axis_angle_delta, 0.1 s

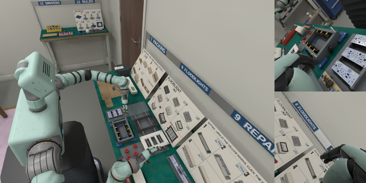R 505 -293 173, 77 0 -64, 63 17 75, 81, tips 13 -10 103, 18 89 104, 3 90 105. L 500 174 43, 0 -2 -100, 16 99 -2, 81, tips 13 17 99, 17 -96 100, 3 -97 101. Base. Camera 268 -573 920, 30 68 -67, 93 -38 4

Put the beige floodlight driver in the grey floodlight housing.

right position: 0.0 0.0 0.0; thumb: 0.0 0.0 0.0; index: 0.0 0.0 0.0; middle: 0.0 0.0 0.0
left position: 0.0 0.0 -0.1; thumb: 0.0 0.0 0.0; index: 0.0 0.1 0.1; middle: 0.0 0.0 0.0
base: 0.0 0.0 0.0
